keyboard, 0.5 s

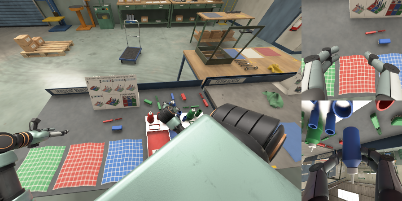R 155 615 429, 31 65 70, -91 0 40, 41, tips 0 -30 146, 12 28 146, -12 29 147. L -508 544 207, 0 85 53, 100 0 0, 61, tips 0 40 145, 12 -38 146, -12 -39 146. Base. Head -35 52. Camera 793, 0 79 62, 100 0 0

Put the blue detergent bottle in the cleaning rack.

R> d11 f42 s15 e4 x15
